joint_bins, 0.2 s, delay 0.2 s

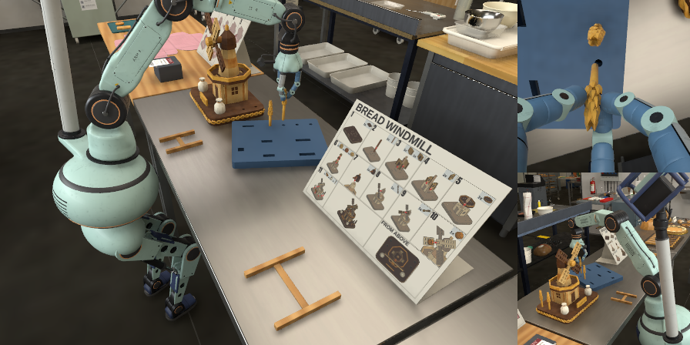R joints 34 26 73 6 74 -54, 460 -304 145, -1 1 -100, 95 32 -1, 9, tips 0 -25 146, 7 2 148, -5 2 148. Torso joints 230. Base. Camera -423 -1042 690, 56 56 -61, 70 -71 0

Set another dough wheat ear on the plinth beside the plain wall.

114 117 138 126 126 152 0 128 128 128 128 128 128 128 128 128 128 128 128 128
